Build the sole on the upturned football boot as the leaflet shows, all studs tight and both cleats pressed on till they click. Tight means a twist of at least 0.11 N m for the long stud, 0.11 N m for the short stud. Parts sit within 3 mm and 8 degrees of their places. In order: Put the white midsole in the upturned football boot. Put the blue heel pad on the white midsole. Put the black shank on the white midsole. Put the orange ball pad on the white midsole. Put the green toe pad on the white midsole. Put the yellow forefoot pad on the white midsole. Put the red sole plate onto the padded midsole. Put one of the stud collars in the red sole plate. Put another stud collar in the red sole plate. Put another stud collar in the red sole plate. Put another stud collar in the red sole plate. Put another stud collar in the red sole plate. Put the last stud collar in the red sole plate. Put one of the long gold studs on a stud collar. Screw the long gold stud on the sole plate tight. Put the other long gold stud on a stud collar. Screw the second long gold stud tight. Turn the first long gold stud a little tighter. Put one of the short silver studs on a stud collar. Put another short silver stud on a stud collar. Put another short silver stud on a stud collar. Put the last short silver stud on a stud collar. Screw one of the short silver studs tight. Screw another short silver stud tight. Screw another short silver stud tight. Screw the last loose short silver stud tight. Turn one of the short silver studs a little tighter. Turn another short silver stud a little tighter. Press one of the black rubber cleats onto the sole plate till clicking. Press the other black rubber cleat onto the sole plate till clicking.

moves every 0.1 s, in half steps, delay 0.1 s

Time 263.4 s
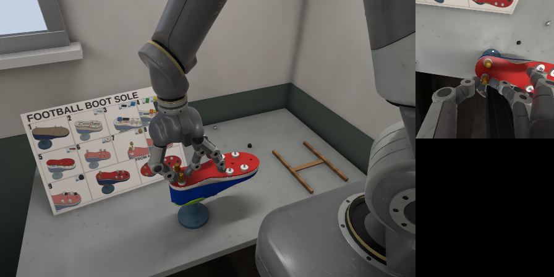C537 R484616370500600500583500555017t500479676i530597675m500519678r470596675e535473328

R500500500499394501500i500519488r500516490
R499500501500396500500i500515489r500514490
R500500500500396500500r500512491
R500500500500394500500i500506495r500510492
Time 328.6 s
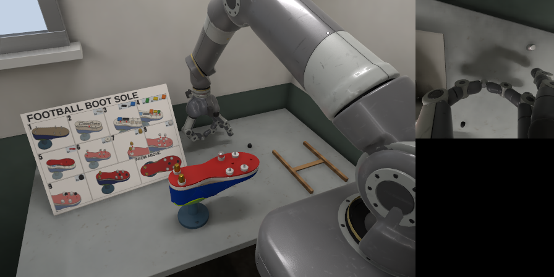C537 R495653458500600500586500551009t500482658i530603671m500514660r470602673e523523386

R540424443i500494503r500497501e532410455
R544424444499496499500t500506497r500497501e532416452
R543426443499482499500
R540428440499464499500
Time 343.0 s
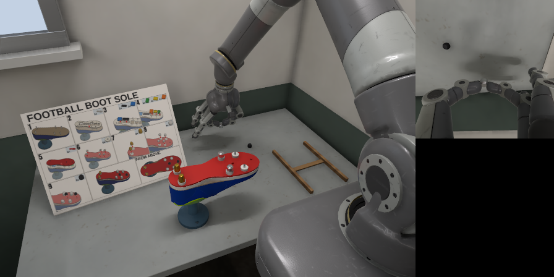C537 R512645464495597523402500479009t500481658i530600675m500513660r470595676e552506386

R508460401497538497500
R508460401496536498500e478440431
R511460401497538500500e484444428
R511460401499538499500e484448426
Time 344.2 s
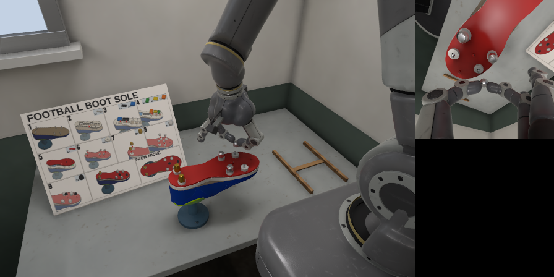C537 R520618401513597519419499559009t500481658i530599675m500513660r470595676e546472338

R501496489497502500500t500505498m500493497
R500498497t500503499i500500499m500496498r500501500
Ri500503498r500505498
Ri500504497r500508496
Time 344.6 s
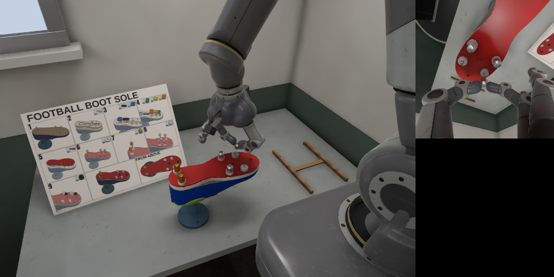C537 R520616396515597517423500564009t500482658i530599675m500513660r470595676e547471336

Ri500506497r500508496
Ri500505497r500506496
hold
Ri500502498r500503498
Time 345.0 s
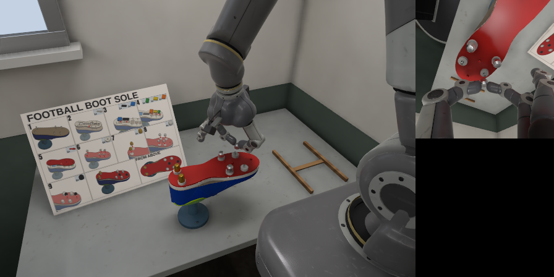C537 R520616396515597517423500564009t500482658i530604672m500513660r470603672e547471336

hold
R499504499
R496506498
R494508497
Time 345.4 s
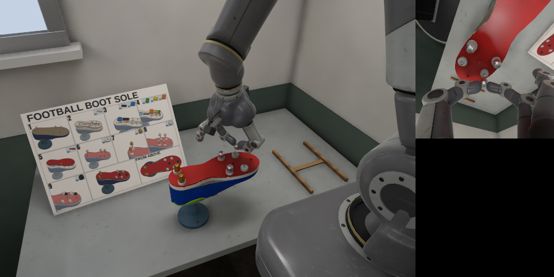C537 R520616396515597517423501564009t500482658i530606670m500513660r470607670e547471336

R496508496
R497508497
R499508499
R499510499
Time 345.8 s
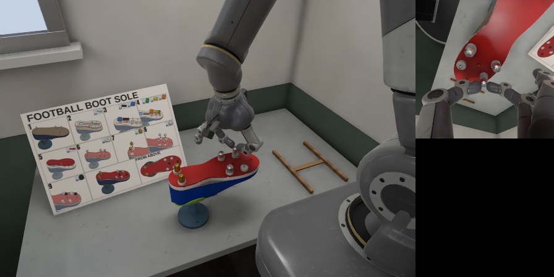C537 R519618395515597517423501564009t500482658i530606670m500513660r470607670e546472337

R500510500
R500508500
R500506500
R500500500i500499501m500495498r500499501
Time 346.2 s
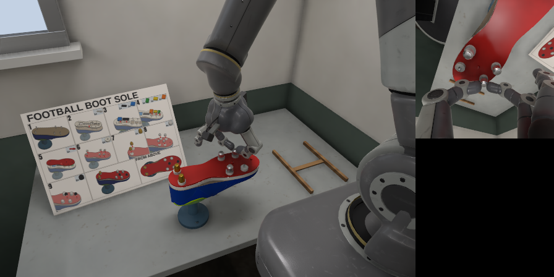C537 R519620395515597517423501564009t500482658i530606670m500513660r470607670e545473338

Rt500503498i500498502r500497502
Ri500496503r500496503
Rr500496502
hold
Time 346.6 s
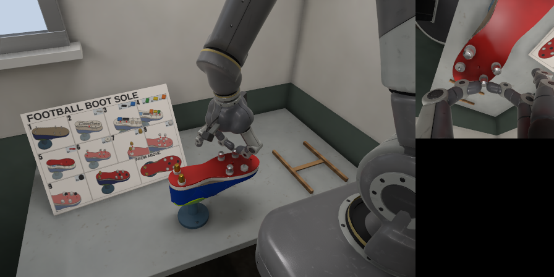C537 R519620395515597517423501564009t500481658i530604672m500513660r470604672e545473338

hold
Rt500502499m500498499
Rt500501500i500501500m500499500r500501500
Rt500499500m500501500
Rt500497500m500503500r500501500
Rt500495500m500505500
Rt500494500i500504497m500508500r500505497
Rt500497500i500511492m500506500r500513492
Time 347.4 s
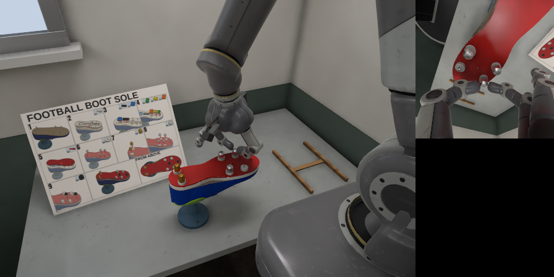C537 R519620395515597517423501564015t500478658i530604672m500517660r470603672e545473338

Ri500513491r500516489
Ri500515489r500513490
Ri500511492r500506495
Ri500507494r500503497
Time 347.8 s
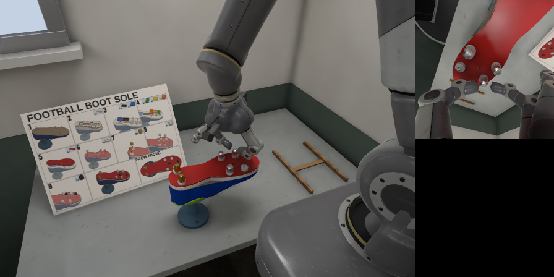C537 R519620395515597517423501564022t500476658i530617664m500521660r470617664e545473338

Ri500504497
Rr500505496
Rr500505496
hold
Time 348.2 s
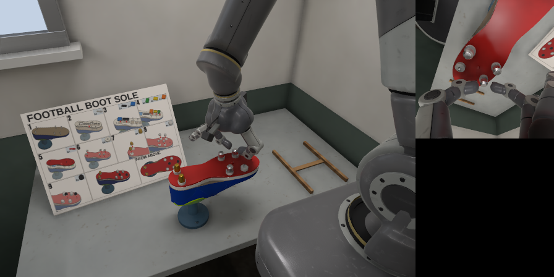C537 R519620395515597517423501564022t500476658i530625657m500521660r470617663e545473338

R500492500r500505496
R499474499r500504496
R483464491500504500500
R455468474499512501500r500504496
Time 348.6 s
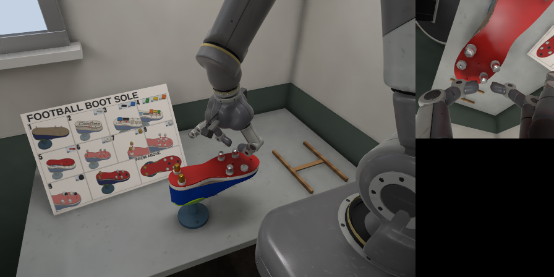C537 R518617395515597517423501564022t500476658i530625657m500522660r470621660e546472336

R430478458497518503500
R418486448497520503500
R415488445497520503500
R415486447496522504500
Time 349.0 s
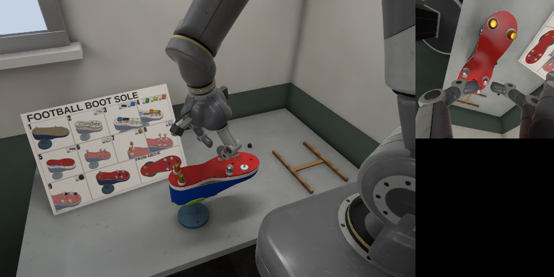C537 R503611385515598514432500574022t500476658i530625657m500522660r470621660e544471332

R415488453496522504500
R416492452496520504500
R416496446497520506500r500505496
R415504445497520506500
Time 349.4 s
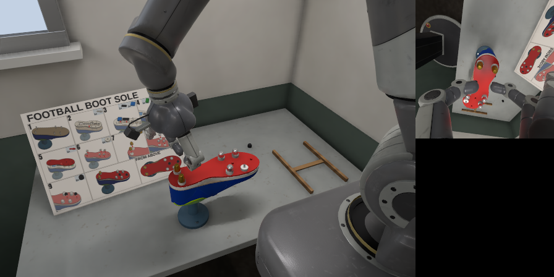C537 R484609374514599509446500584022t500476658i530625657m500522660r470621660e537473332

R415512447497522506500r500503497
R415518450497522506500
R415524450497520506500
R416530449498520504500
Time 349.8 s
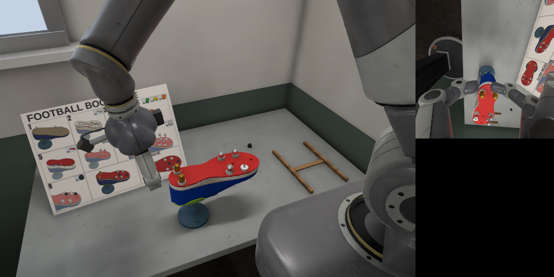C537 R465612362513599505460500592022t500476658i530625657m500522660r470625657e527477333

R422538449500520506500
R426544451498520507500
R427550452498522507500
R429556457498522507500
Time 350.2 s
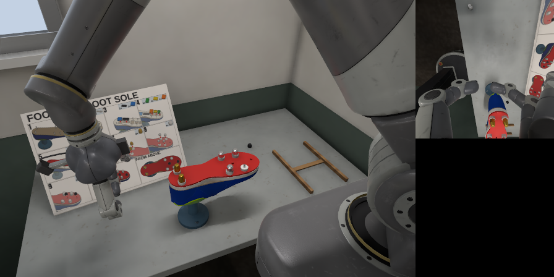C537 R448621351510599502476500597022t500476658i530625657m500522660r470625657e514485333

R430560458498520507500
R431560457501520507500
R433560455501522507500
R433560453500522508500
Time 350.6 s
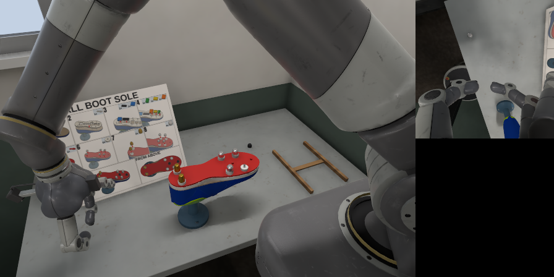C537 R432634341507600500492500600022t500476658i530625657m500522660r470625657e500496331

R433560455500520508500
R431560457501520507500
R437556460501520507500
R448546466501516507500
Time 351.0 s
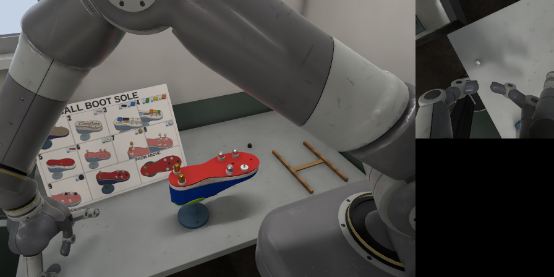C537 R417647330503600499508500600022t500476658i530625657m500522660r470625657e488509326

R463534480501512504500
R477522489501506504500
R486512494500502503500
hold
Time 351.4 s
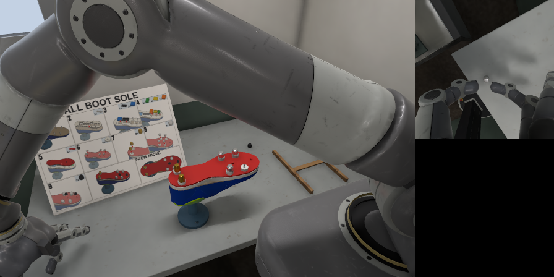C537 R410654326501600500516500599022t500476658i530625657m500522660r470625657e482518321

hold
hold
hold
hold
R508510503
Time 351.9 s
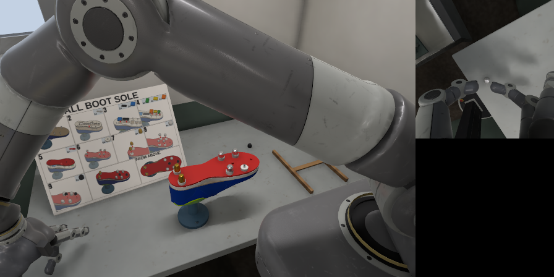C537 R409655326501600500516500599022t500476658i530625657m500522660r470625657e481518321

R514522506
R515532508
R510534508500500503500
R506528503
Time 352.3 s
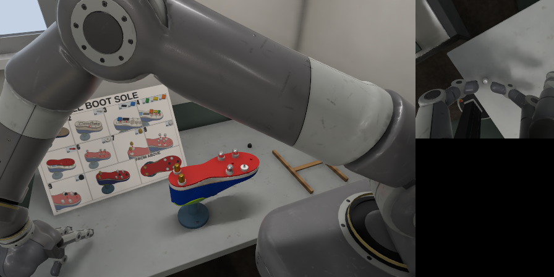C537 R411659327501600500516500599022t500476658i530625657m500522660r470625657e481520322

R503518500
R500508497
hold
hold
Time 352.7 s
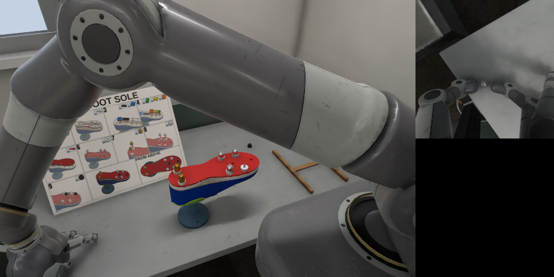C537 R412663327500600499516501599022t500476658i530625657m500522660r470625657e480522323

hold
Rt500505500m500495500
hold
Rt500505500m500495500
Rt500504500m500495500
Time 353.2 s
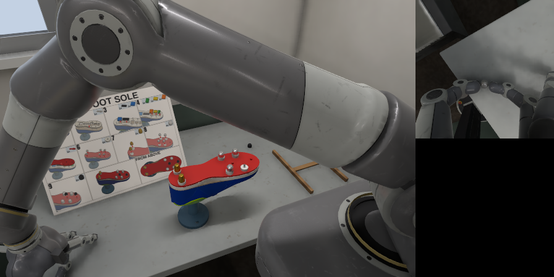C537 R412663327500600500516500599016t500479658i530625657m500518660r470625657e480522323

Rt500503500m500495500
Rt500503500m500495500
Rt500500498i500499501m500498498r500499501
Rt500501498i500496503m500496497r500494505
Ri500494505r500493506
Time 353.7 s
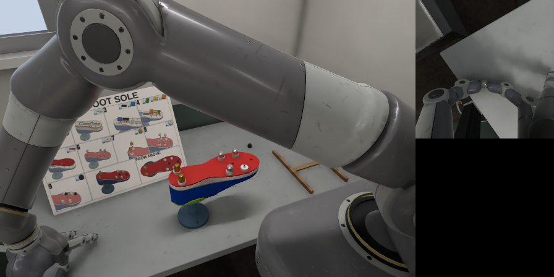C537 R412663327500600500516500599010t500482659i530625657m500515661r470625657e480522323

Rt500503498i500493505m500495498r500493506
Rt500503499i500492506r500492506
Ri500492506r500492506
Ri500493505
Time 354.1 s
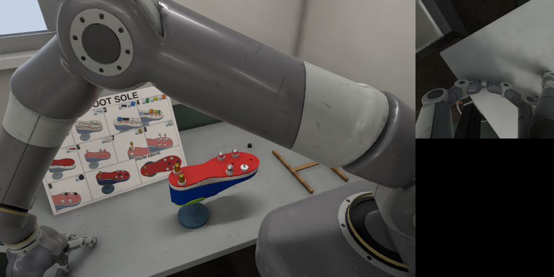C537 R412663327500600500516501599009t500482657i530618663m500514659r470618663e480522323

Ri500494504r500494504
Rr500496503
hold
hold
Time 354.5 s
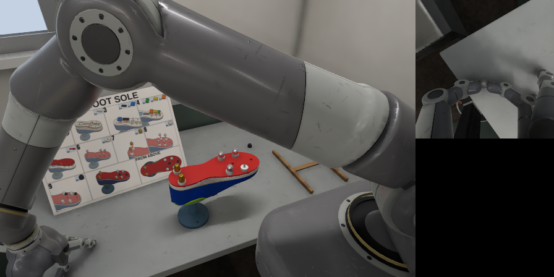C537 R412663327500600500516500599009t500482658i530612667m500513660r470612667e480522322

R501490501
R504474504r500498501
R513456518
R525444534t500504498i500497502m500495498r500498501
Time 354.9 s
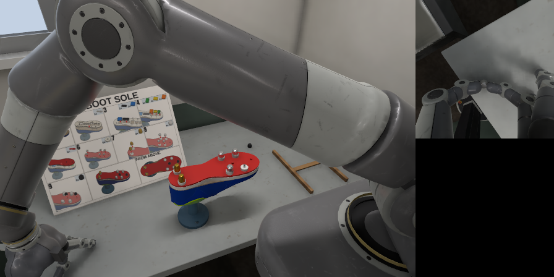C537 R412661327500600500516500599009t500482658i530609669m500513660r470610669e481520322

R540440550t500505498i500494503m500494498r500495503
R549442561i500493504m500493497r500493504
R550440565i500492504r500493504
R552438566500502497500t500505497i500493504m500492496r500493504
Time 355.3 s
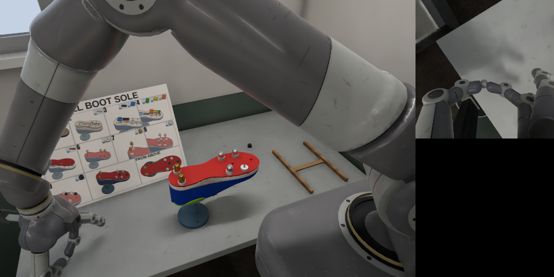C537 R420648338499600500516500599008t500482658i530604672m500514660r470606671e489508328

R553440565i500494503r500494503e552450534
R555442564e554454533
R555442567i500497501r500496501
R555442567r500497501
